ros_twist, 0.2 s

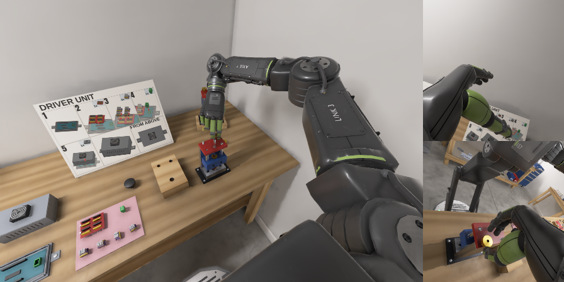R 468 -264 189, -9 8 -99, -79 60 12, 29, tips 15 25 124, 24 69 125, 6 69 125, -10 40 65, -21 39 58. L 399 193 608, 65 -64 -41, -76 -54 -37, 96, tips 15 12 123, 21 -106 124, 4 -106 125, -13 -107 122, -28 -104 102. Base. Head -29 45. Camera 95 -39 583, 62 -34 -71, -48 -88 0

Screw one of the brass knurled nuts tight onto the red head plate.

right_twist: {linear: {x: 0.000, y: 0.006, z: 0.005}, angular: {x: 0.00, y: 0.04, z: 1.96}}
right_gripper: {position: 0.029}
right_thumb: {thumb_x: 0.000, thumb_y: 0.000, thumb_z: 0.000}
right_index: {index_x: 0.000, index_y: 0.000, index_z: 0.000}
right_middle: {middle_x: 0.000, middle_y: 0.000, middle_z: 0.000}
right_ring: {ring_x: 0.000, ring_y: 0.000, ring_z: 0.007}
right_little: {little_x: 0.000, little_y: 0.000, little_z: 0.000}
left_twist: {linear: {x: 0.000, y: 0.002, z: 0.000}, angular: {x: 0.00, y: 0.00, z: 0.00}}
left_gripper: {position: 0.096}
left_thumb: {thumb_x: 0.000, thumb_y: 0.000, thumb_z: 0.000}
left_index: {index_x: 0.000, index_y: 0.000, index_z: 0.000}
left_middle: {middle_x: 0.000, middle_y: 0.000, middle_z: 0.000}
left_ring: {ring_x: 0.000, ring_y: 0.000, ring_z: 0.000}
left_little: {little_x: 0.000, little_y: 0.000, little_z: 0.000}
cmd_vel: {linear: {x: 0.000, y: 0.000}, angular: {z: 0.00}}
head: {pan: 0.00, tilt: 0.00}
